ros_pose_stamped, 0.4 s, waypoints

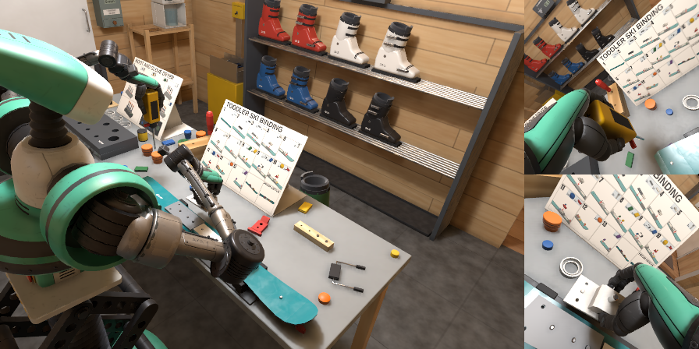R 428 11 105, -1 2 -100, 100 6 -1, 36, tips 16 20 124, 24 72 126, 7 72 125, -10 43 56, -22 42 51. L 432 302 311, 0 1 -100, -100 1 0, 36, tips 16 -21 124, 22 -72 125, 4 -72 126, -13 -63 121, -28 -68 109. Base. Camera -129 -750 817, 61 57 -55, 70 -71 5
right_pose: {position: {x: 0.4285, y: 0.0113, z: 0.1054}, orientation: {x: -0.686, y: -0.728, z: -0.001, w: 0.010}}
right_gripper: {position: 0.0363}
right_thumb: {thumb_x: 0.0156, thumb_y: 0.0203, thumb_z: 0.1241}
right_index: {index_x: 0.0238, index_y: 0.0716, index_z: 0.1256}
right_middle: {middle_x: 0.0066, middle_y: 0.0717, middle_z: 0.1250}
right_ring: {ring_x: -0.0100, ring_y: 0.0432, ring_z: 0.0558}
right_little: {little_x: -0.0218, little_y: 0.0417, little_z: 0.0510}
left_pose: {position: {x: 0.4320, y: 0.3018, z: 0.3113}, orientation: {x: -0.705, y: 0.709, z: 0.003, w: 0.004}}
left_gripper: {position: 0.0358}
left_thumb: {thumb_x: 0.0156, thumb_y: -0.0211, thumb_z: 0.1245}
left_index: {index_x: 0.0216, index_y: -0.0720, index_z: 0.1254}
left_middle: {middle_x: 0.0042, middle_y: -0.0717, middle_z: 0.1258}
left_ring: {ring_x: -0.0126, ring_y: -0.0628, ring_z: 0.1211}
left_little: {little_x: -0.0278, little_y: -0.0676, little_z: 0.1095}
base: {forward: 0.0000, left: 0.0000, turn_left: 0.000}

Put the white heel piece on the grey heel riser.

right_pose: {position: {x: 0.3666, y: 0.0440, z: 0.1005}, orientation: {x: -0.705, y: -0.709, z: 0.002, w: 0.014}}
right_gripper: {position: 0.0214}
right_thumb: {thumb_x: 0.0180, thumb_y: 0.0464, thumb_z: 0.1170}
right_index: {index_x: 0.0226, index_y: 0.0578, index_z: 0.1222}
right_middle: {middle_x: 0.0060, middle_y: 0.0589, middle_z: 0.1209}
right_ring: {ring_x: -0.0101, ring_y: 0.0435, ring_z: 0.0556}
right_little: {little_x: -0.0211, little_y: 0.0408, little_z: 0.0519}
left_pose: {position: {x: 0.4316, y: 0.3016, z: 0.3124}, orientation: {x: -0.705, y: 0.709, z: 0.003, w: 0.004}}
left_gripper: {position: 0.0209}
left_thumb: {thumb_x: 0.0194, thumb_y: -0.0570, thumb_z: 0.1115}
left_index: {index_x: 0.0205, index_y: -0.0490, index_z: 0.1184}
left_middle: {middle_x: 0.0043, middle_y: -0.0598, middle_z: 0.1223}
left_ring: {ring_x: -0.0126, ring_y: -0.0638, ring_z: 0.1211}
left_little: {little_x: -0.0277, little_y: -0.0675, little_z: 0.1094}
